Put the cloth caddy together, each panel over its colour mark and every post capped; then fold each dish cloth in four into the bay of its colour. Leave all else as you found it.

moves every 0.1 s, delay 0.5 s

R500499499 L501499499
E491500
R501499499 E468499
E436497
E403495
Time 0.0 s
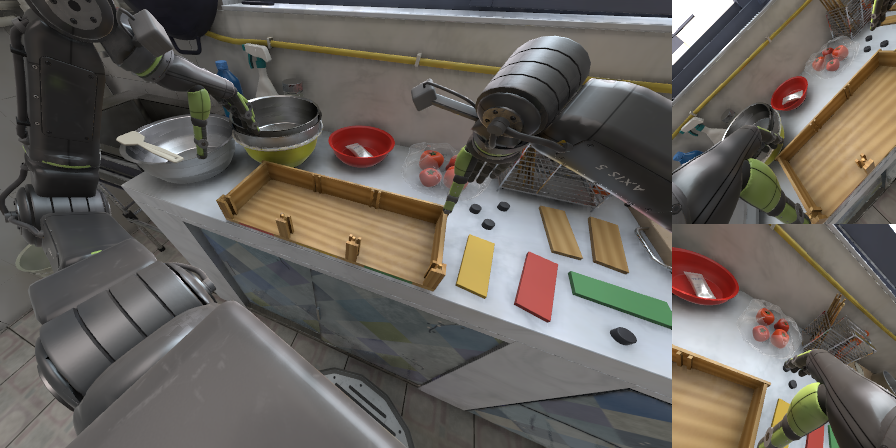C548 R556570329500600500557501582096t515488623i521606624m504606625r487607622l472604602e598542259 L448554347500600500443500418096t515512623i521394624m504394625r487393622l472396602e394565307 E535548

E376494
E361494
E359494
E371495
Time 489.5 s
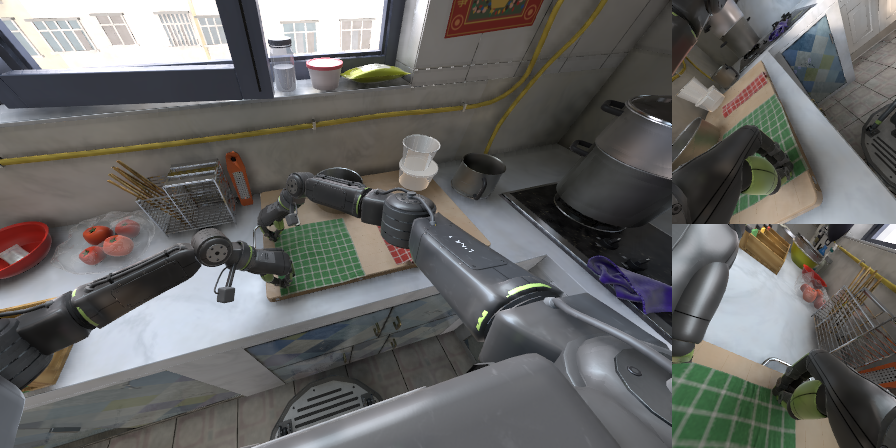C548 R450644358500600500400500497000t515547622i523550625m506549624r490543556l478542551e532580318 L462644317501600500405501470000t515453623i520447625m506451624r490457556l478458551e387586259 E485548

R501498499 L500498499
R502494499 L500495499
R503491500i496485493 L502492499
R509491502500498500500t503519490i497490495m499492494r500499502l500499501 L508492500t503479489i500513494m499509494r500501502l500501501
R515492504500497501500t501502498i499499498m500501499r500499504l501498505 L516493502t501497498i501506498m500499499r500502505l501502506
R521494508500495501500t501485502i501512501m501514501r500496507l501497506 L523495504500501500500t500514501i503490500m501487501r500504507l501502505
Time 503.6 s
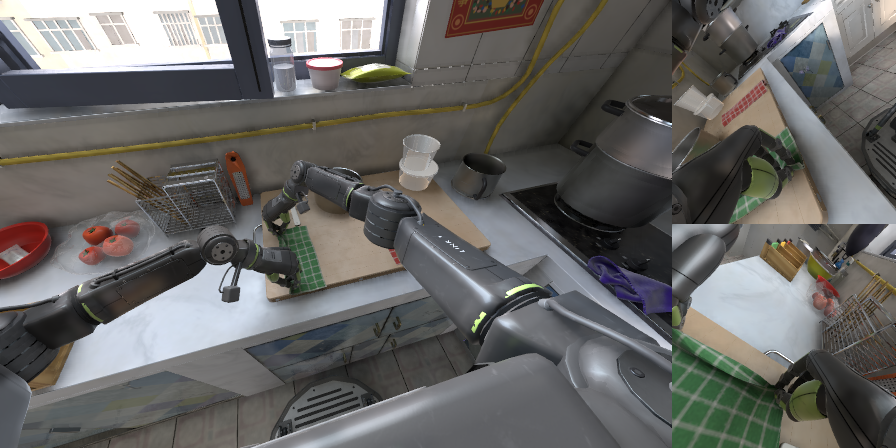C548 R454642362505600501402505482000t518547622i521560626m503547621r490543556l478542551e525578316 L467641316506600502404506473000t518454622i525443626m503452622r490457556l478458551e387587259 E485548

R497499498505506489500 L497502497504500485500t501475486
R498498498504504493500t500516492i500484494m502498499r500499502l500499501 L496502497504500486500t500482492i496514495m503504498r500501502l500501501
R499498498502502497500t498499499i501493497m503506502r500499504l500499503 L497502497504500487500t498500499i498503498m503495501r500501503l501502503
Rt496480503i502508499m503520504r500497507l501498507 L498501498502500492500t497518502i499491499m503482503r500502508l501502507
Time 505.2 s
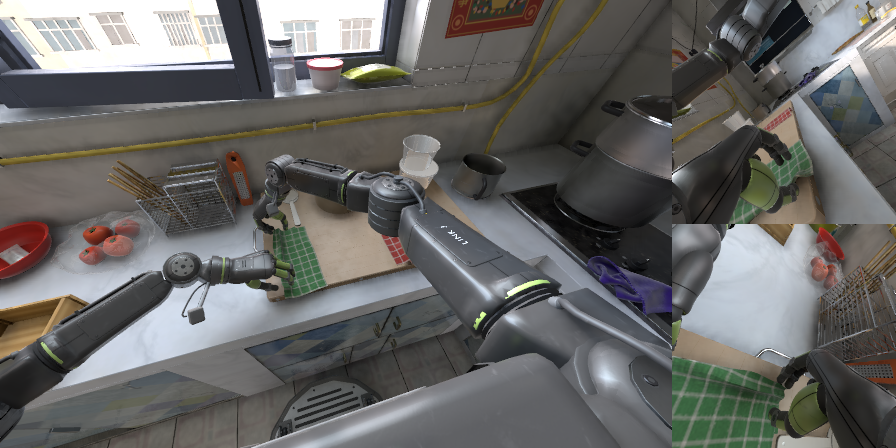C548 R453634361521598506402521504036t515521624i523572625m506573626r490540566l478540559e528571319 L463636315538592511413540471033t515477624i524429626m506429625r490460566l479461559e382593243 E485548

hold
L501499499500500500500
R501499499
hold
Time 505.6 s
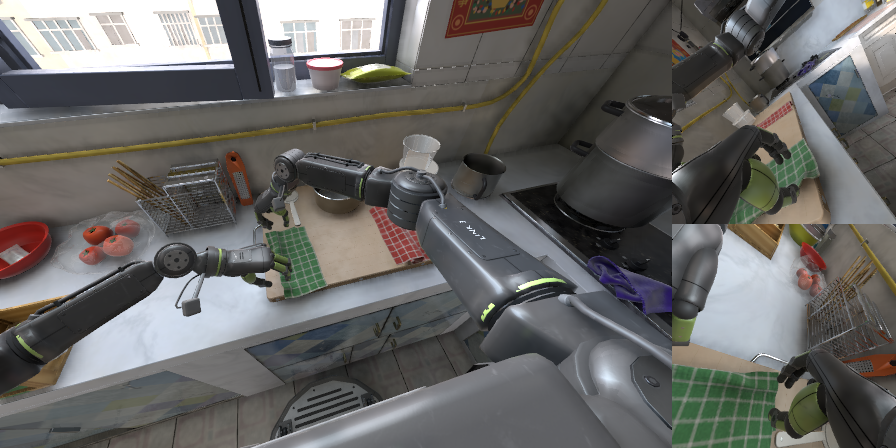C548 R454630360514599504401514507037t515521624i524573625m506573626r490540566l478539559e536570321 L461631315531595509411532466036t515479624i524427626m506427625r490460566l479461559e379587245 E485548

hold
hold
R502499500
hold
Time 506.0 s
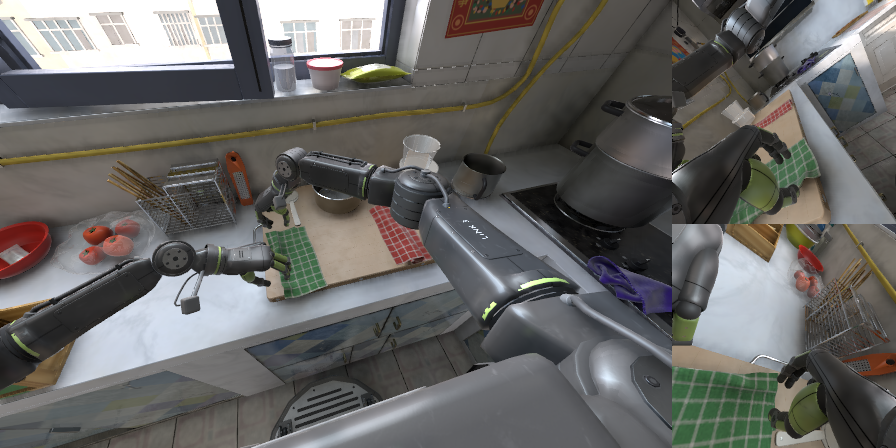C548 R454630360514599503401514507037t515521624i524573625m506573626r490540566l479539560e537570321 L461631314530595509411531466036t515479624i524427626m506427625r490460566l479461559e379586245 E485548

hold
R502499499
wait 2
R505497499500501501500 L502499501499498501500
R511495500500501502500 L503499502499495502500
R520493502500502503500 L504499504498491503500
R527491503499502504500e529496504 L504498506497487504500
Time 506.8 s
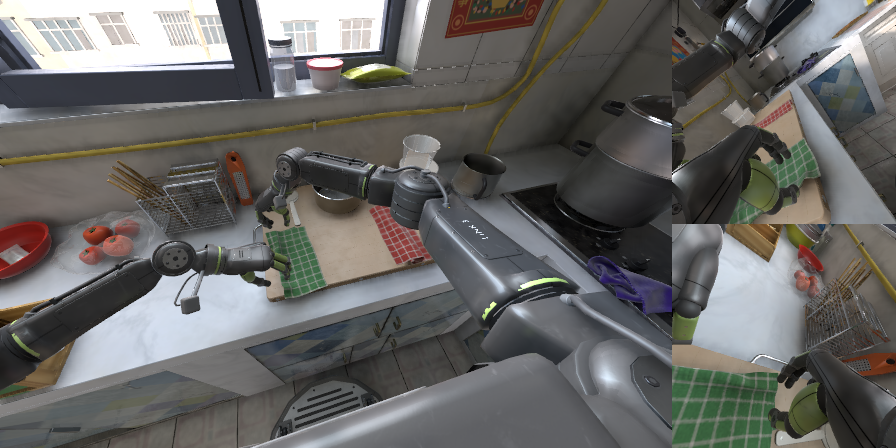C548 R455630360514599503401514507037t515521624i524573625m506573626r490540566l479539560e537570321 L461631314530595509411531466036t515479624i524427626m506427625r490460566l479461559e379586245 E485548

R530489502499502504500 L505498507496485504500
R531487502499503504500t500501500m500499500 L505498507496485505500t500502500i500499500m500499500
R532488501498503504500t500506499i500497500m500497499r500500499l500500499 L505499507496484505500
R532489501499503504500t500501500i501500500m500499500r500501500l500501500 L504499508497484504500i500499500m500499500
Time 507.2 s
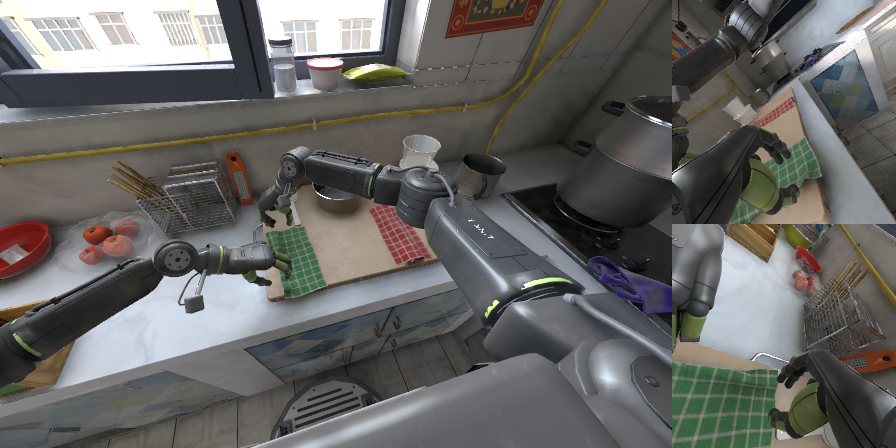C548 R459628360512599503401511509037t515521624i524573625m506573626r490540566l479539560e543570322 L462631316527596509413528459036t515479624i524427626m506427625r490460566l479461559e379585246 E485548

R531489501499503504500t500507499i500497500m500496499r500500499l500501499 L504499508497484504500
R530488502499502503500t500501500i500497500m500497500r500500501l500500501 L504499508496484505500
R530490500499502502500t501508498i499495499m500496499r500500499l500500499 L505499508496484505500
R530492498499503501500t500500501i500497500m500498501r500500501l500499500 L504499508497484505500e511503515
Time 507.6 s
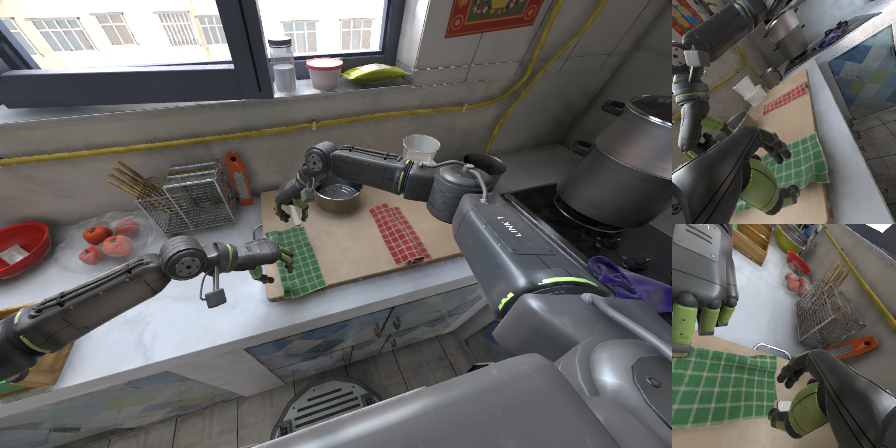C548 R471624362506600501401505513034t515523624i523572625m506572625r490540566l479539560e558569323 L463631319518598508423519439038t514480624i524427626m506427625r490460566l479461559e380583250 E485548

R530493497t500506499i500497499m500497499r500500499l500500499 L503498508497485505500
R530494497500502500500t499499501i500498500m500498500r500500501l500500501e525494492 L503498508497485504500t501502500i500498500m500498500
R531495497500503500500t500507499i500497500m500496499r500500499l501500500 L503499508497484504500
R532494497500503500500t500501501i500498501m500497501r500500501 L504499508497484504500
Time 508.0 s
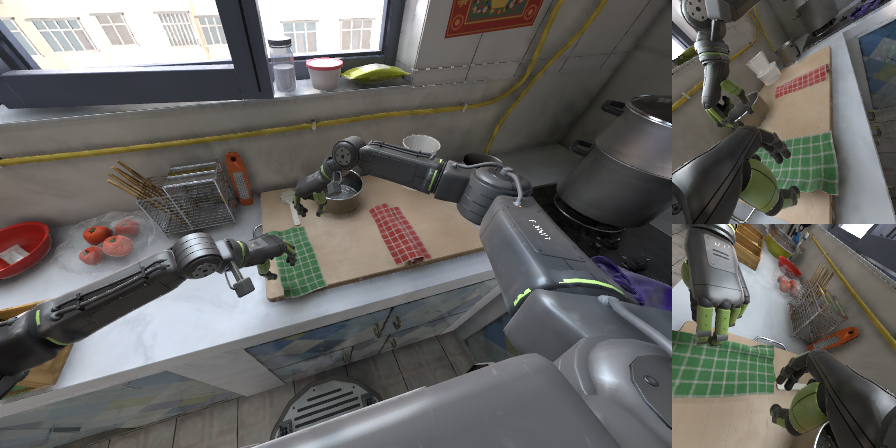C548 R484620362501600500401501516026t515528623i524568625m506568625r490540566l479539559e571569320 L464631323510599506439511422039t514481624i524426626m506426626r490460566l479461559e384586254 E485548

R531494496500502500500i500497501 L505500509498484503500
R530495497500502500500t501506498i500497499m500497499r500500499 L506502510499484502500
R524496497499502500500t500499500i500499500m501500500r500500499 L506504510500484501500
R517496497 L507505510500483500500
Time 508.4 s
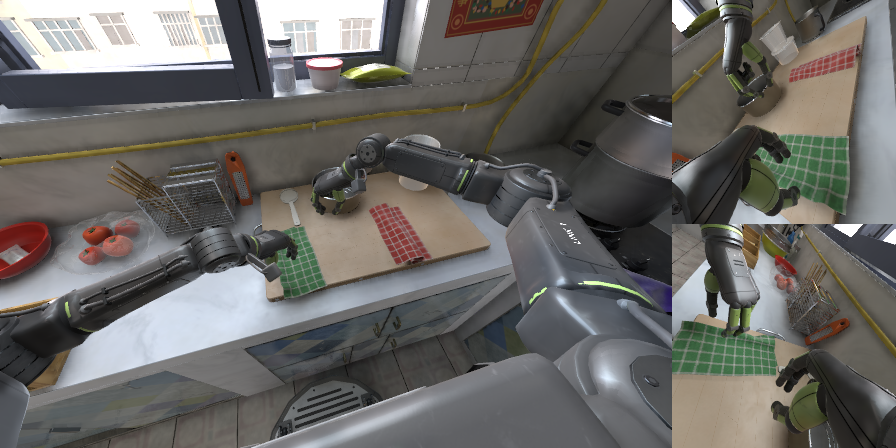C548 R497617362500600500402500520019t515531624i523565625m506565624r490540566l479539559e583566316 L465631326503600503458504409042t515482624i524425626m507425626r490460566l479461559e389587261 E485548

R508497498500501499500m500501501l500500501 L507506510501483500500
R503498499r500500501 L507505510501484500500t500503500i500497500m500497500
R500499499500500500500 L507505510501484500500
L506505510501484500500e522504512
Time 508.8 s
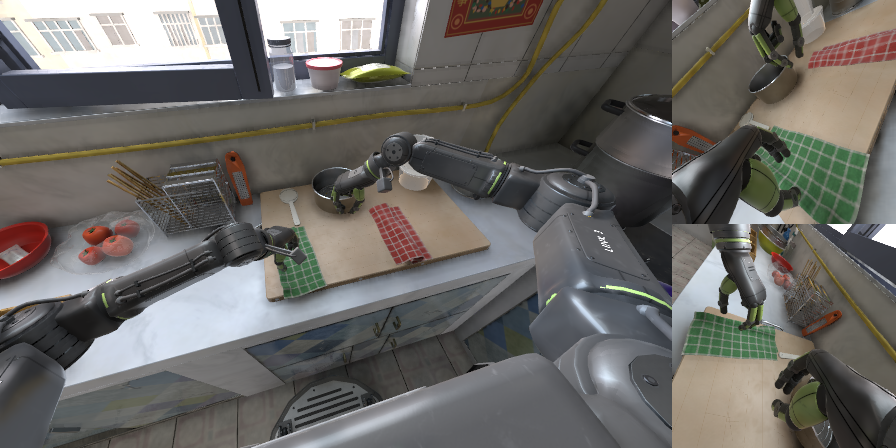C548 R509615361500600500403500524011t516535623i523561625m506561624r490540566l479539559e593566311 L467632331500600501481500402043t515482624i524424626m507424626r490460566l479461559e396590267 E485548

L506505510501483501500
L505504510501484501500
L505505509500486500500
R499498499 L504504508501488500500
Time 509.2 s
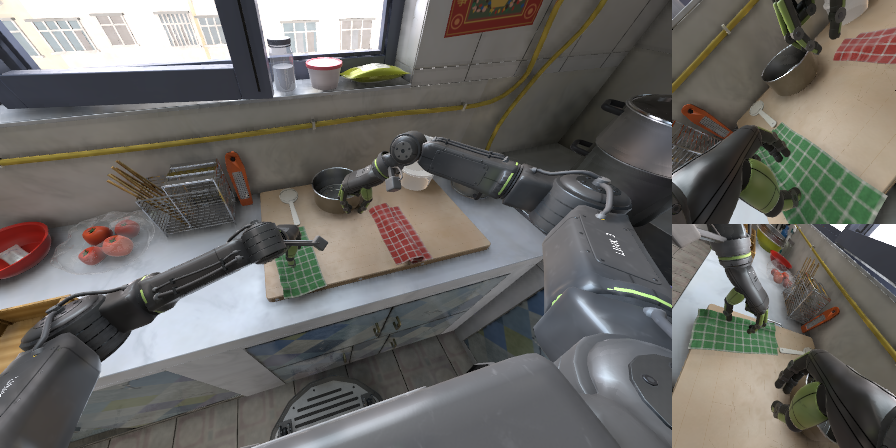C548 R512615361500600500403500524016t515532624i524563625m506562625r490540566l479539560e595565310 L470635336500600501506501400047t515484624i524422626m507422626r490460566l479461559e405595271 E485548

L503504504501492500500
L501504501500496500500
L500505500
L499505499
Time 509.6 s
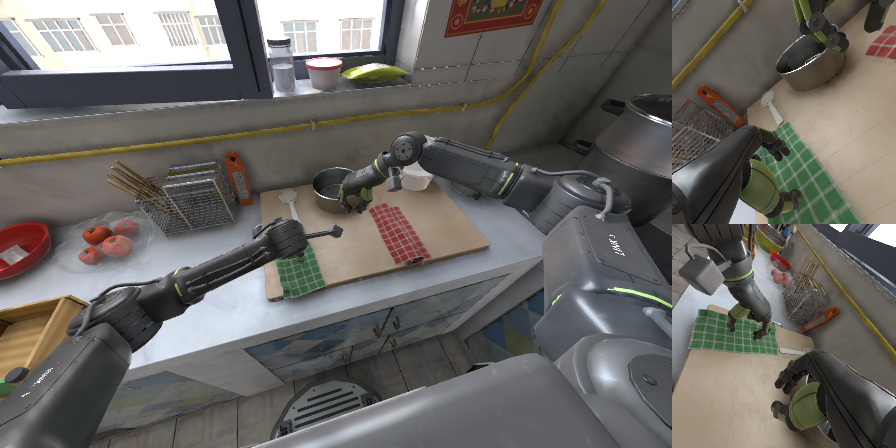C548 R512615361500600500403500524016t515531624i524563625m506562625r490540567l479539560e594566310 L472637340499600501530502405049t515485624i524422626m507421626r490460566l479461559e415597276 E485548

L499505498
L499504498
L499504499
L499504499
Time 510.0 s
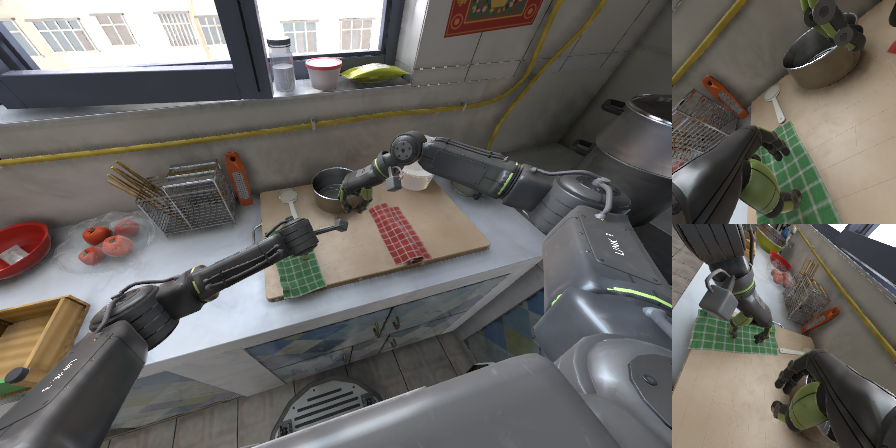C548 R512615361500600500403500524016t515531624i524563625m506562625r490540567l479539560e594565310 L473640342499600502537502407049t515485624i524422626m507421626r490460566l479461559e418598277 E485548

L500504499
L500504499
L500503499
hold
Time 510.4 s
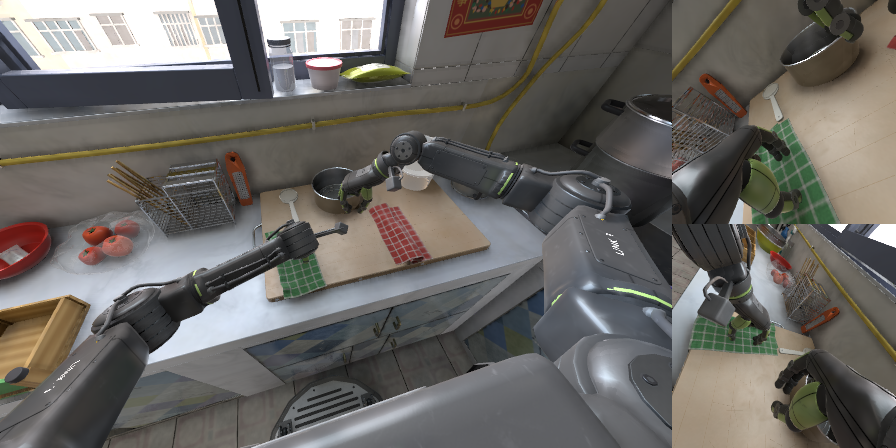C548 R512615361500600500403500524016t515531624i524563625m506562625r490540567l479539560e594565310 L473642342499600502537502407049t515485624i524422626m507421626r490460566l479461559e418599276 E485548

L499502499
hold
hold
hold
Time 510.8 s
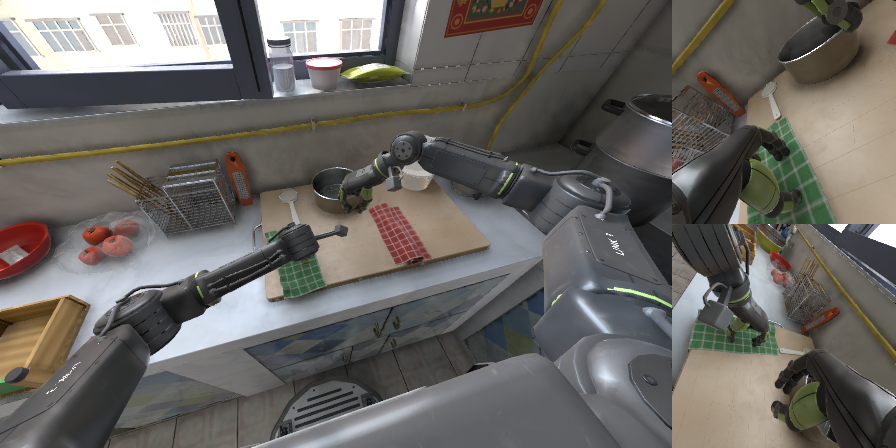C548 R512615361500600500403500524016t515531624i524563625m506562625r490540567l479539560e594565310 L473644342499600502537502407049t515485624i524422626m507421626r490460566l479461559e419600276 E485548

hold
R498499499
Lt500499501
R498499498
Li500499500
L499502498t501499500
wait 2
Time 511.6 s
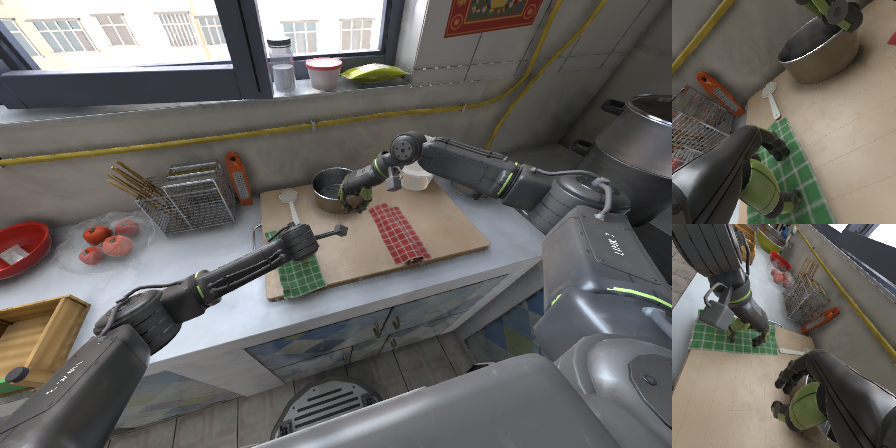C548 R511615361500600500403500524016t515531624i524563625m506562625r490540567l479539560e594566311 L473644342499600502537502407049t515486624i524422626m507421626r490460566l479461559e419600276 E485548

L499501498
Lt501495499i500502499m500503499
Lt501488498i500506499m500506498r500500497l500500498
Lt501481497i499509499m500509498l501500497
Li499508500r500500497
Lt501489498i500507499m500506499r500500497l501499497
Lt500497500i500505500m500504500r500500497
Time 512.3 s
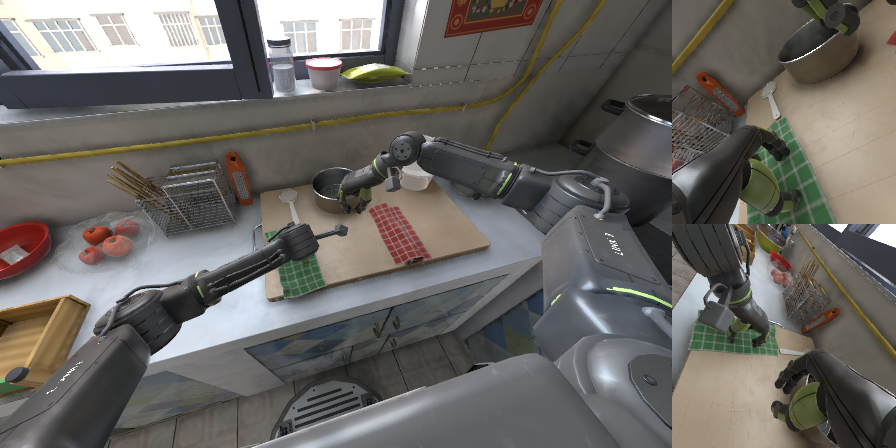C548 R511615361500600500403500524016t515531624i524563625m506562625r490540567l479539560e594566311 L473644342499600501537502407048t515485625i524421625m507422625r490460566l479461559e419600276 E485548

Lt500501501l500500498
Lt500505501i500500501m500500501r499500500l501500500
Lt499509502i500497501m500496502r500500502l501501502
Lt499511502i501495501m500494502l500502503
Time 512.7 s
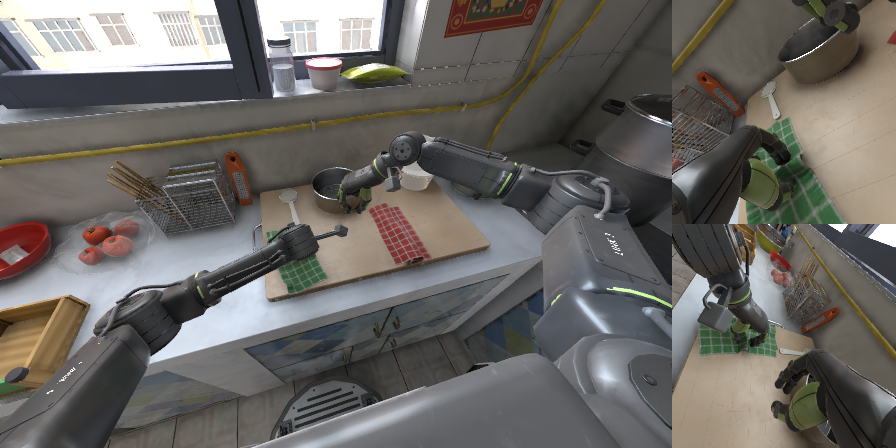C548 R511615360500600500403500524016t515531624i524563625m506562625r490540567l479539560e594566310 L473644342499600502537502407021t516466622i523430625m507431623r490460562l479461556e419600275 E485548

Lt499509501r500500502l500501503
Lt500507501i501495500r500500502
Lt500506501i500496500r500500502
Li500496500r500500502l500500501
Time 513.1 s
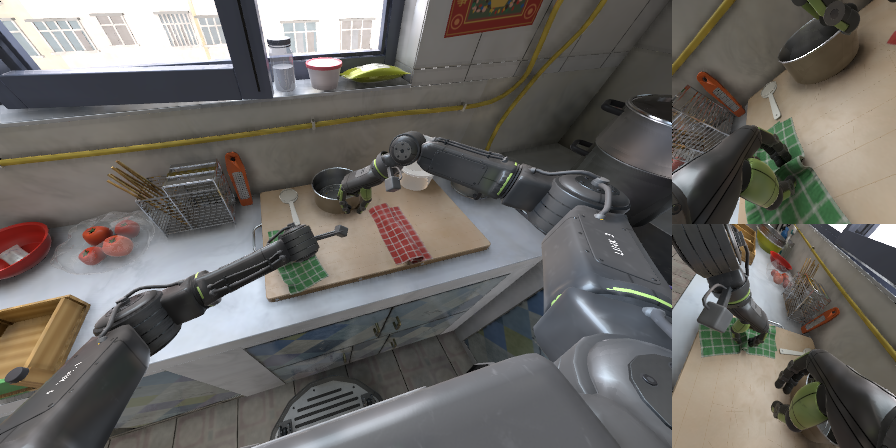C548 R511615360500600500403500524016t515531624i524563625m506562625r490540567l479539560e594566310 L473644342499600502537502407023t516470623i523432625m507432624r490460562l479460555e419600275 E485548

Lt500501500i500499500m500501499l500499501
Lt501494499i500503500m500503499
Lt501488497i499506499m500506498r500499498l500499498
Lt502481496i499509499m499508498r500500497
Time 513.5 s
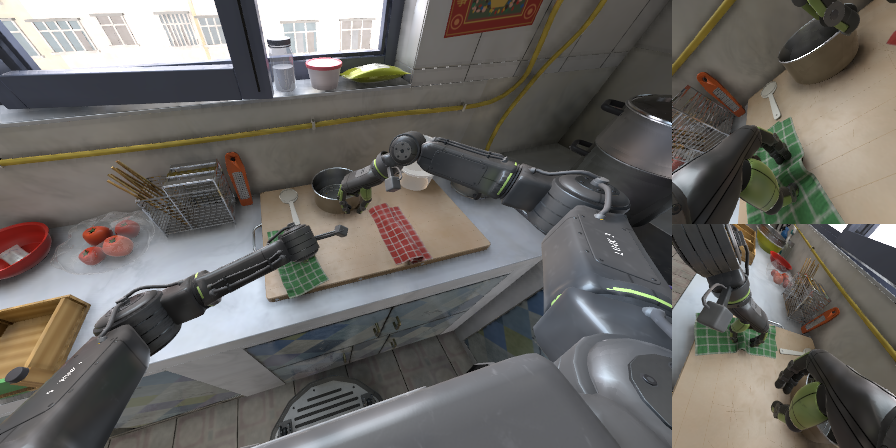C548 R511615361500600500403500524016t515531624i524563625m506562625r490540567l479539560e594566310 L473644342499600502537502407035t515478624i524428625m507428626r490460564l479462558e419600276 E485548

Lt502479494i499511498m499510497l501500497
Lt502483495i499510498m499509498r500500497l501499498
Lt501491497i500508498r500500497l501499498
Lt500498500i500504499m500503500r500500497l500500498
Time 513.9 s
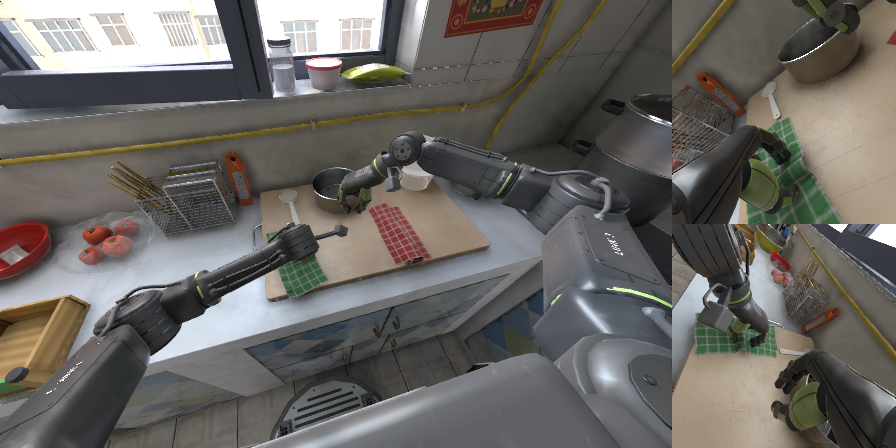C548 R511615361500600500403500524016t515531624i524563625m506562625r490540567l479539560e594566310 L473644342499600502537502407029t515473623i524429625m507430624r490460565l479461559e419600276 E485548

Lt500500501i500503500r500500497l500500498
Lm501502500l500500498
Lt500499500i500503500m500502500r500499498l500499498
Lt500497500i500504500m500503500l500499498
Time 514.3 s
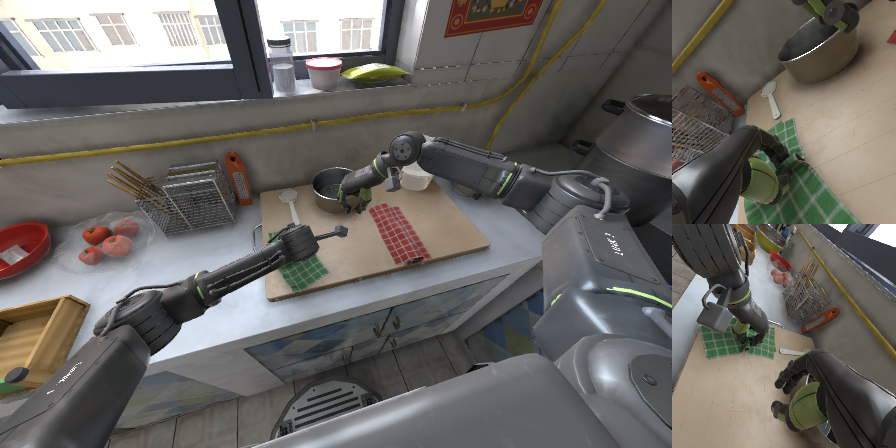C548 R511615360500600500403500524016t515531624i524563625m506562625r490540567l479539560e594566310 L473644342499600502537502407003t517457619i523438624m505440622r490460561l479460555e419600275 E485548

Lt500495499i499505499m500504499r499499499
Lt501487495i499509497m500508497r499499499
Lt501483492i499512496m500510496
Lt502481491i498513496m499511496r500499499
Lt502479490i498514495m499511495r500499499
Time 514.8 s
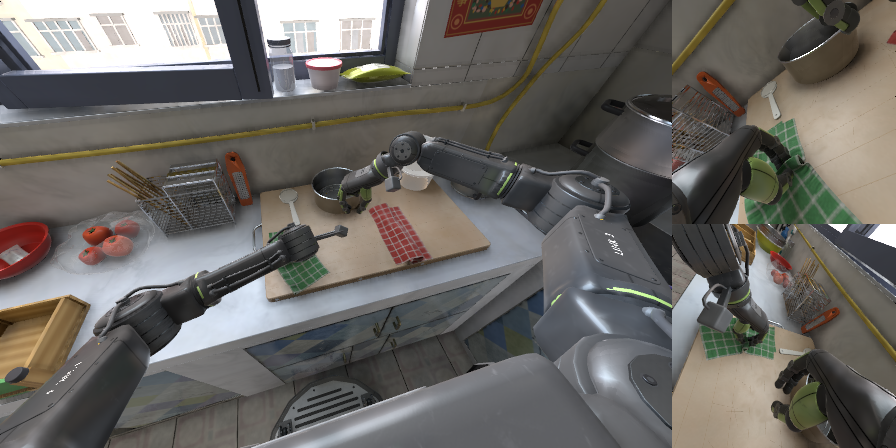C548 R511615361500600500403500524016t515531624i524563625m506562625r490540567l479539560e594566310 L473644342499600502537502407002t517458621i523439625m506441623r491459558l479459552e419600275 E485548

Lt502477488i498515494m499512494
Lt503476488i498516494m499513494r500499499
hold
Lt503475488
Lt503475487m501513493
Li497517493
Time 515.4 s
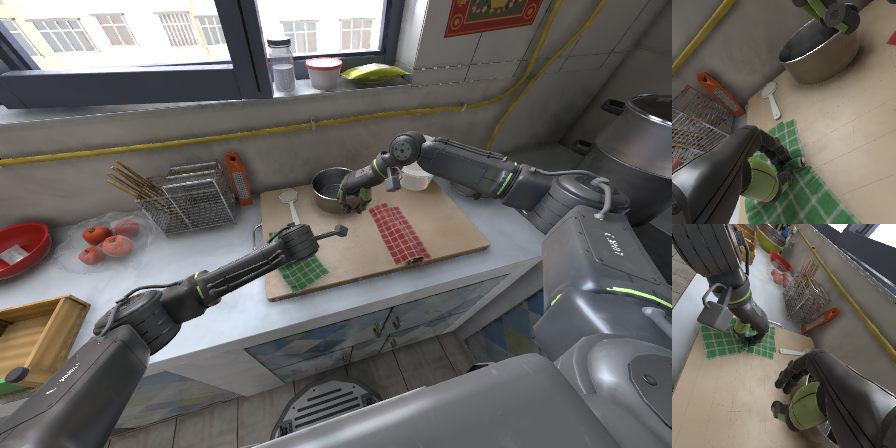C548 R511615361500600500403500524016t515531624i524563625m506562625r490540567l479539560e594566310 L473644342499600502537502407000t517457621i524440625m506443623r490458556l478459551e419600276 E485548

Lt502475487m500514494
Lt502474487
Lm499514493
Lt502474486i496518493
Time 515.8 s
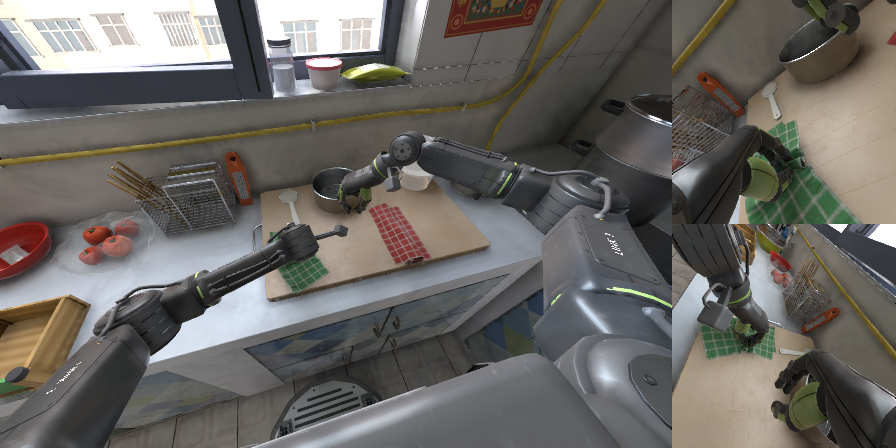C548 R511615361500600500403500524016t515531624i524563625m506562625r490540567l479539560e594566311 L473644342499600502537502407000t517456622i524440625m506444624r490457556l478459551e419600276 E485548

Lm501514493
L499500499
L499499499t501473486
L499496499
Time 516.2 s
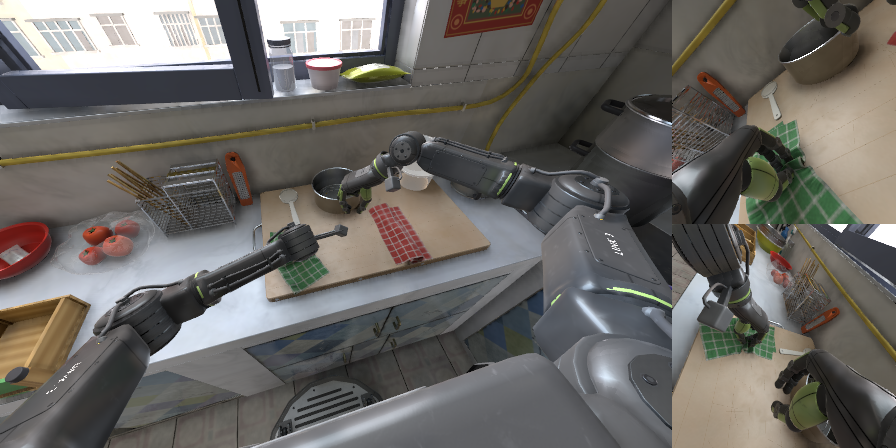C548 R511615361500600500403500524016t515531624i524563625m506562625r490540567l479539560e594566311 L473643342499600502537502407000t518456622i525440625m505445624r490457556l478459551e419600276 E485548

L499492499m499514492
L499487499i495518492m499514492
L499483498e497491505
L499478498i495518493
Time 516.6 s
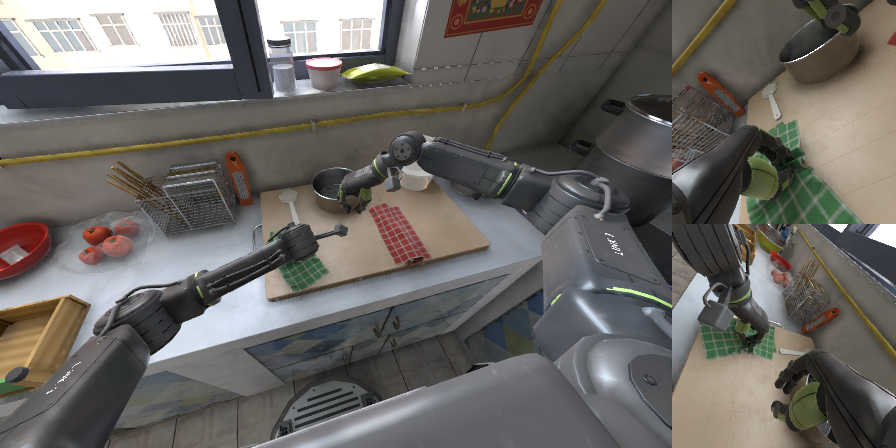C548 R511615361500600500403500524016t515531624i524563625m506562625r490540567l479539560e594566310 L473643342499600502537502407000t518456622i526441626m506445624r490457556l478459551e419600276 E485548

L498475498500501500500m503509495
L497472498500502500500
L496470497
L496469498500501500500t503474485m501510494
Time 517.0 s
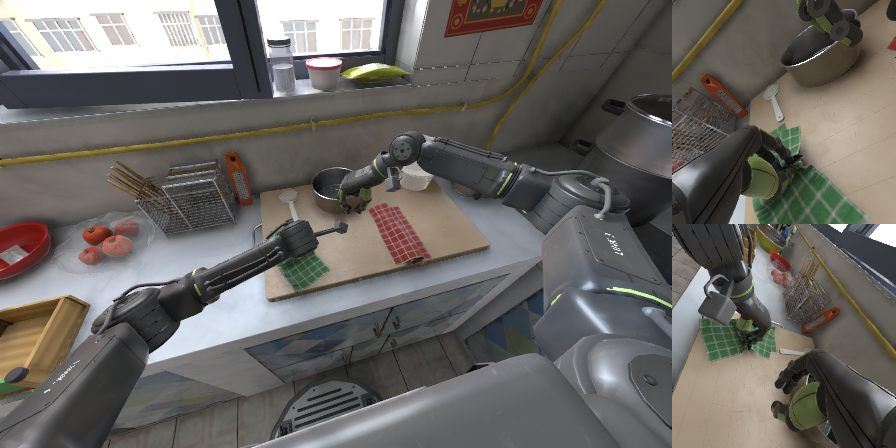C548 R511615360500600500403500524016t515531624i524563625m506562625r490540567l479539560e594566310 L473639342499600502537502407000t516455622i524442625m502450622r490457556l478459551e418598277 E485548

L497469498500502500500i497518492
L497469498e497484507
L496471498500501500500t502473485m498511494
L496473498500501500500
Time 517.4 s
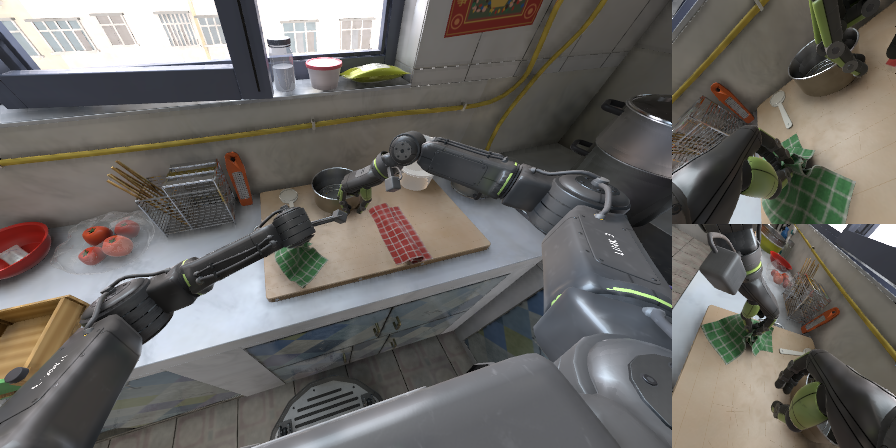C548 R511615360500600500403500524016t515531624i524563625m506562625r490540567l479539560e594565310 L472627341499600502535502406000t516455622i523442626m505449622r490457556l478459551e416593279 E485548

L497476497
L498482497500501500500
L498488498500501500500
hold
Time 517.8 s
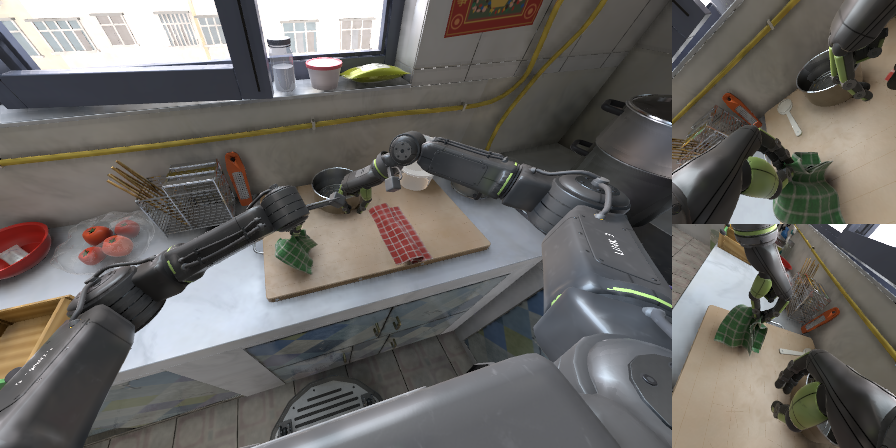C548 R511615360500600500403500524016t515531624i524563625m506562625r490540567l479539560e594566310 L471615341499600502533502406000t518455622i523442626m507449623r490457556l478459551e414587281 E485548

L499498499
hold
hold
hold
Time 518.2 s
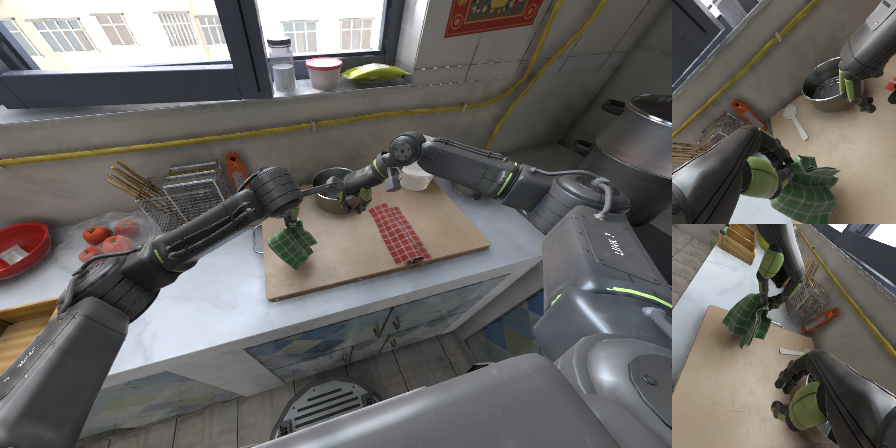C548 R511615360500600500403500524016t515531624i524563625m506562625r490540567l479539560e594566310 L470607340499600502532502405000t518455622i523442626m506449623r490457556l478459551e414584282 E485548

hold
L498500498
hold
hold
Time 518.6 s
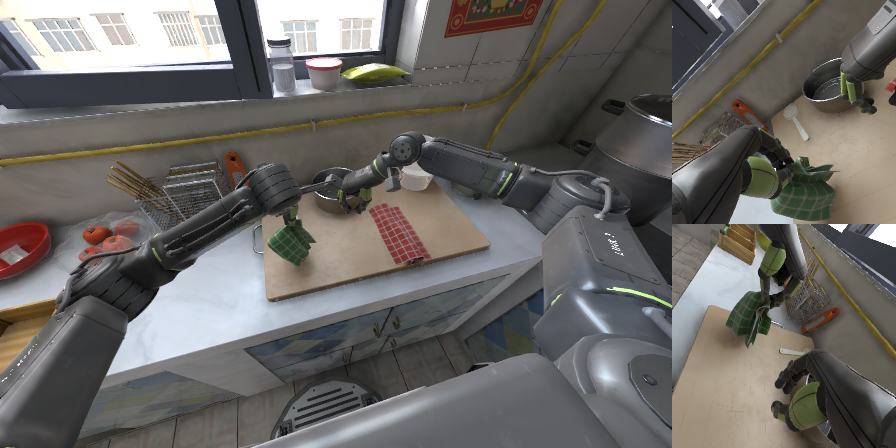C548 R511615360500600500403500524016t515531624i524563625m506562625r490540567l479539560e594566310 L470607340499600502532502405000t518455622i523442626m506449623r490457556l478459551e414584282 E485548

hold
hold
hold
hold
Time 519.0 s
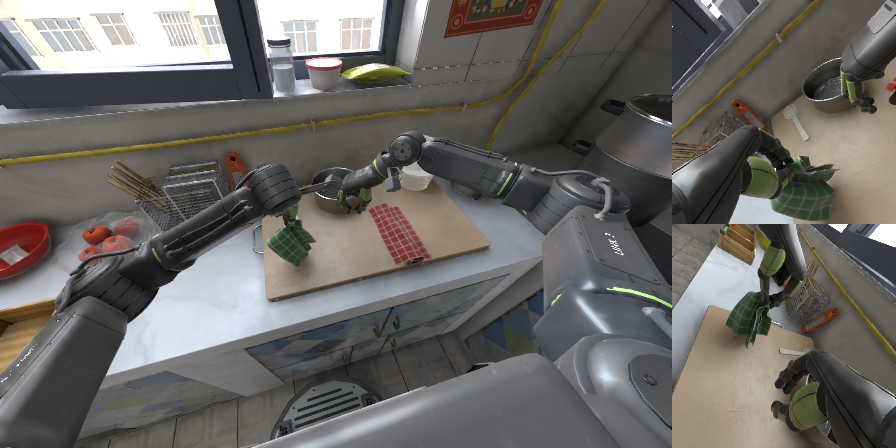C548 R511615360500600500403500524016t515531624i524563625m506562625r490540567l479539560e594566310 L470607340499600502532502405000t518455622i523442626m506449623r490457556l478459551e413584282 E485548

hold
hold
hold
hold
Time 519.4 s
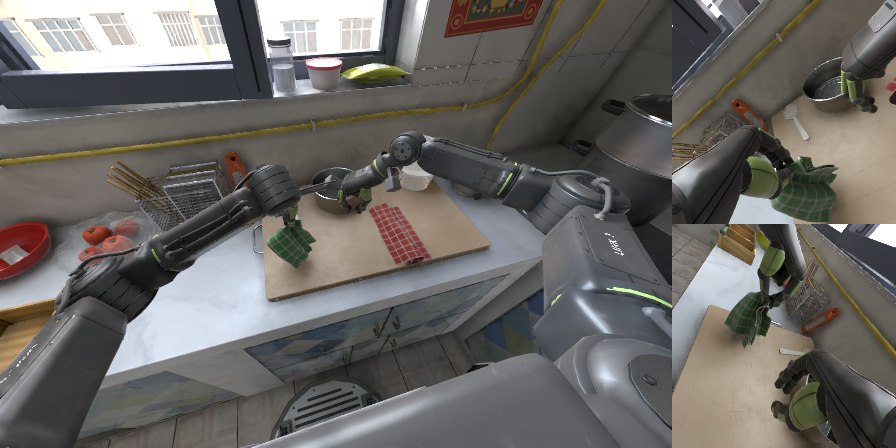C548 R511615360500600500403500524016t515531624i524563625m506562625r490540567l479539560e594566310 L470607340499600502532502405000t518455622i523442626m506449623r490457556l478459551e413584282 E485548

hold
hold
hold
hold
